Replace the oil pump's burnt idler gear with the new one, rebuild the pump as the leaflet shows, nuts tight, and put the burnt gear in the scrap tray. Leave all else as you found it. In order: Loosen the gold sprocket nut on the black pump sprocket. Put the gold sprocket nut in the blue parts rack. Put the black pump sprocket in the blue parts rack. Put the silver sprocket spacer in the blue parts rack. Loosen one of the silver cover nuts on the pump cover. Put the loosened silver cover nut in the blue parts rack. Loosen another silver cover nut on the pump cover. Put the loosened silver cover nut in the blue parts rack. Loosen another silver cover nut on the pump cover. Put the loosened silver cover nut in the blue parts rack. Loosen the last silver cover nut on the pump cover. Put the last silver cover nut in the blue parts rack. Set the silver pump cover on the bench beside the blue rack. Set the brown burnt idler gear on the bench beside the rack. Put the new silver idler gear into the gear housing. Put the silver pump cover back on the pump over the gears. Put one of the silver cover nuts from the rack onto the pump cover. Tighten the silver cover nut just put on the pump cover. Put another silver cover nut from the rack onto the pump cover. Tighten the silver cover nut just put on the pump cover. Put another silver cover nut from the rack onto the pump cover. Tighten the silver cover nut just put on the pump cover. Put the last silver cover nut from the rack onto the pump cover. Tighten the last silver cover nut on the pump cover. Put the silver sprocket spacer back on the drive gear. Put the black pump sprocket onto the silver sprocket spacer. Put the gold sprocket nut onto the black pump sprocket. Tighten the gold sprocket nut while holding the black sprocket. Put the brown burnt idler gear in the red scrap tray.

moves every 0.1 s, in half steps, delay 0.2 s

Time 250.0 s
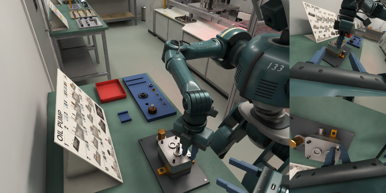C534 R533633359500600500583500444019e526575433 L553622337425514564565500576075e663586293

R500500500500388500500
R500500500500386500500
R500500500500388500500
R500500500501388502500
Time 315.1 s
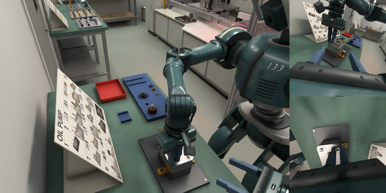C534 R521632353500600500412500453012e529581428 L553622337425514564565500576075e663586292

R500500500500492500500
R500498500500452500500
R500498500500410500500
R500498500500392500500
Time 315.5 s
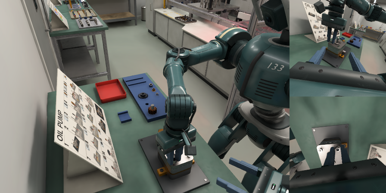C534 R521632353500600500416500446019e529581427 L553622337425514564565500576075e663586292

R500500500499388503500
R500500500498388501500
R500500500500386500500
R500500500500388500500
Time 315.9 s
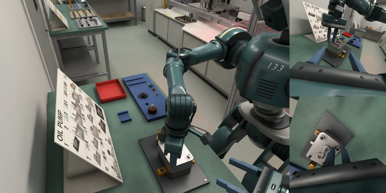C534 R521632353500600500482500402019e529581427 L553622337425514564565500576075e663586292

R500500500498388501500
R500500500498386501500
R500500500498386501500
R500500500500388500500
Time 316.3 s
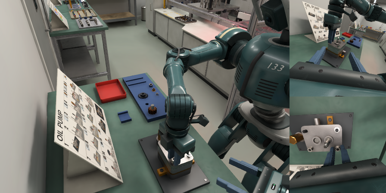C534 R521632353500600500563500423019e529581427 L553622337425514564565500576075e663586292

R500500500501390502500
R500500500498390501500
R500500500498386501500
R500500500500388500500
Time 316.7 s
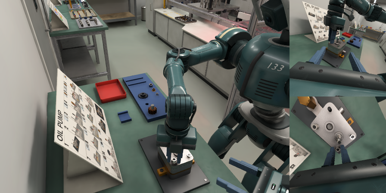C534 R521632353500600500600500498019e529581427 L553622337425514564565500576075e663586292

R500500500500388500500
R500500500500388500500
R500500500498388501500
R500500500498388501500
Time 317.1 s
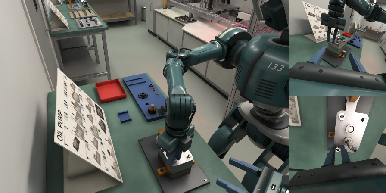C534 R521632353500600500558500582019e529581427 L553622337425514564565500576075e663586292

R500500500500388500500
R500500500501388502500
R500500500500388500500
R500500500500388500500
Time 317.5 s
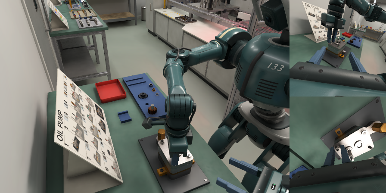C534 R521632353500600500487500599019e529581427 L553622337425514564565500576075e663586292

R500500500498394501500
R500500500498430501500
R500500500500468500487
R500500500500490500500
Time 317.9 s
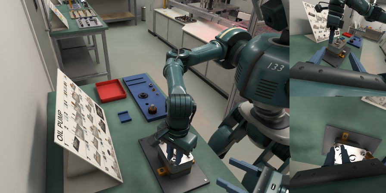C534 R521632353500600499420500560019e529581428 L553622337425514564565500576075e663586292

hold
hold
R500500500500508500500
R500500500502550499500
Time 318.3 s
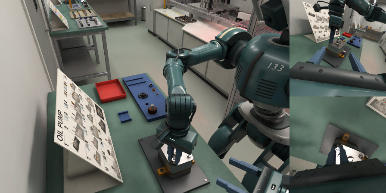C534 R521632353500600499415500553013e529581428 L553622337425514564565500576075e663586292

R500500500502594499500
R500500500500612500500
R500500500500616500500e499508498
R500500500502618499500
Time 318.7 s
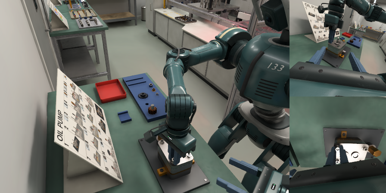C534 R521632353500600500449500586012e529581427 L553622337425514564565500576075e663586292

R498500501500616500500
R498500501500616500500
R498500501502616499500
R498500501502616499500
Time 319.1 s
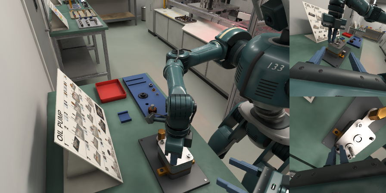C534 R521632353500600500535500594012e529582427 L553622337425514564565500576075e663586292

R500500500500616500500
R500500500500616500500
R500500500500616500500
R501500502500616500500
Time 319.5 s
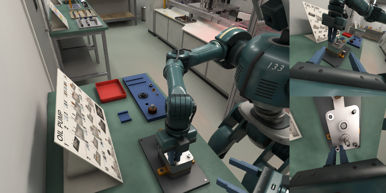C534 R521632353500600500595500531012e529582427 L553622337425514564565500576075e663586292

R501500502502616499500
R501500502502616499500
R501500502502616499500
R501500502499614498500
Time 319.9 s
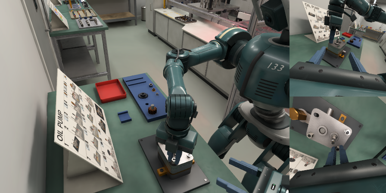C534 R521632353500600500583500445012e529582427 L553622337425514564565500576075e663586292

R501500502500616500500
R500500500502616499500
R500500500501616497500
R500500500501616497500
